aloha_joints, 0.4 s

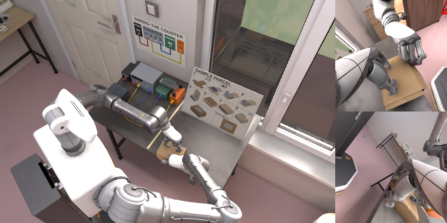R joints 47 43 -83 104 107 -35 -89, 420 -23 19, 7 36 -93, -58 77 26, 25, tips 15 22 122, 17 80 123, 7 47 80, -11 43 71. L joints 32 39 -65 110 53 -49 5, 476 38 46, -18 -8 -98, -42 91 0, 24, tips 15 -23 122, 17 -79 124, 6 -47 80, -11 -43 71. Torso joints 809. Base. Camera 51 -558 1463, 33 47 -82, 79 -62 -4
[0.563, 0.683, -1.129, 1.924, 0.930, -0.847, 0.094, 0.23, 0.015, -0.023, 0.122, 0.017, -0.079, 0.124, 0.006, -0.047, 0.080, -0.011, -0.043, 0.071, 0.824, 0.742, -1.455, 1.822, 1.872, -0.603, -1.556, 0.24, 0.015, 0.022, 0.122, 0.017, 0.080, 0.123, 0.007, 0.047, 0.080, -0.011, 0.043, 0.071, 0.809, 0.000, 0.000, 0.000]

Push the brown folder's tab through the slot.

[0.559, 0.679, -1.134, 1.910, 0.936, -0.840, 0.085, 0.29, 0.014, -0.019, 0.124, 0.016, -0.083, 0.125, 0.006, -0.047, 0.080, -0.011, -0.043, 0.071, 0.852, 0.773, -1.576, 1.898, 1.636, -0.379, -1.286, 0.19, 0.015, 0.023, 0.122, 0.017, 0.079, 0.123, 0.007, 0.047, 0.081, -0.011, 0.043, 0.072, 0.808, 0.000, 0.000, 0.000]
